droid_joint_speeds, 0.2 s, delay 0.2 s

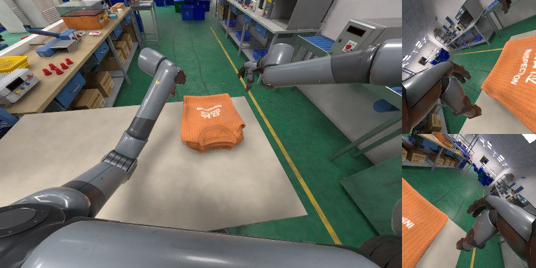R joints 108 56 -123 88 67 -19 63, 755 -155 208, 21 4 -98, 93 31 21, 73, tips 17 2 124, 28 91 125, 6 91 124, -17 91 121. L joints 38 19 -13 99 16 -83 9, 689 169 202, 21 8 -98, -94 28 -18, 73, tips 17 -2 123, 28 -91 124, 6 -91 124, -17 -92 121. Torso joints 627. Base. Head 5 52. Camera 125 7 575, 61 5 -79, 9 -100 0

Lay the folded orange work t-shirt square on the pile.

[-0.03, 0.61, 0.01, 0.53, -0.42, 0.05, -0.01, 0.24, 0.000, 0.000, 0.000, 0.000, 0.000, 0.000, 0.000, 0.000, 0.000, 0.000, 0.000, 0.000, -0.39, 0.09, 0.11, 0.63, 0.05, -0.22, -0.09, 0.23, 0.000, 0.000, 0.000, 0.000, 0.000, 0.000, 0.000, 0.000, 0.000, 0.000, 0.000, 0.000, 0.000, 0.000, 0.000, 0.00, 0.00, 0.00]
